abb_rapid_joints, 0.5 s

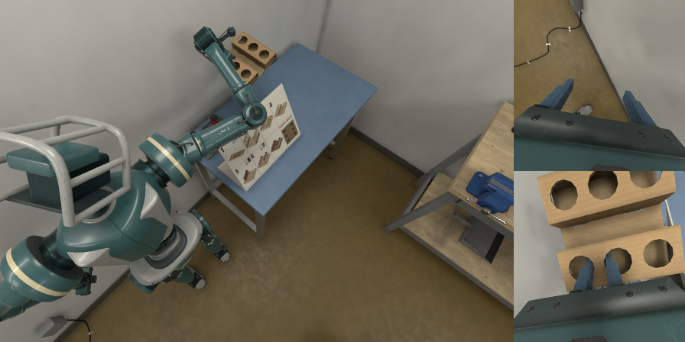R joints 107 109 -78 102 -121 108 70, 242 -688 1210, 6 -51 -86, -100 -1 -6, 22. L joints 41 59 -122 97 1 -48 -26, 225 383 667, 26 22 -94, 76 -65 5, 90. Torso joints 489. Base. Camera -418 -126 1975, 29 -31 -90, -75 -66 -2
T_ROB_R: MoveAbsJ [107.4,108.7,-78.1,101.8,-121.2,107.8,70.1], vmax, fine, tool0;
T_ROB_R: g_MoveTo 22.1;
T_ROB_L: MoveAbsJ [41.0,58.5,-122.4,97.4,1.4,-47.9,-26.4], vmax, fine, tool0;
T_ROB_L: g_MoveTo 90.3;
Set_torso [488.7];
Set_base [0.0,0.0,0.0];

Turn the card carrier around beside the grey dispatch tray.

T_ROB_R: MoveAbsJ [105.8,108.8,-94.6,98.0,-118.5,93.6,79.9], vmax, fine, tool0;
T_ROB_R: g_MoveTo 11.9;
T_ROB_L: MoveAbsJ [40.6,58.0,-122.3,96.6,1.2,-47.6,-26.1], vmax, fine, tool0;
Set_torso [492.1];
Set_base [-0.2,0.0,0.0];
